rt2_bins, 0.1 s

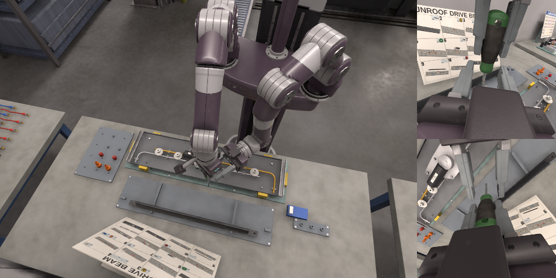R 498 -50 255, -1 0 -100, 39 92 -1, 31. L 476 -38 217, 87 -48 -8, -48 -88 0, 45. Base. Camera 768 104 1015, -44 -23 -87, -43 90 -2

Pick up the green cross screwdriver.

0 128 128 128 128 128 128 255 123 131 128 128 128 128 133 128 128 128
